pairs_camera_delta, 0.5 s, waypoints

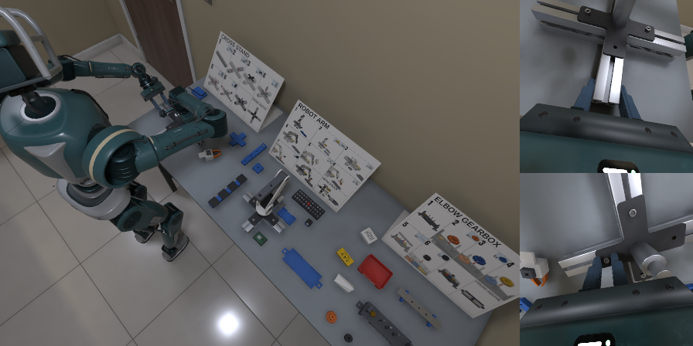R -346 -223 1326, -6 45 89, -64 -70 31, 18. L -481 -327 1415, 49 78 39, -70 62 -36, 40. Base. Camera 1158, 5 -45 -89

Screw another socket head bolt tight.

R: position x=+0 y=-1 z=-1 rotation rx=+2.2 ry=-15.6 rz=-30.5 grip=-16 | L: position x=+0 y=+0 z=+0 rotation rx=+0.0 ry=+0.0 rz=+0.1 grip=-12 | base forward=+0 left=+0 turn_left=+0.0
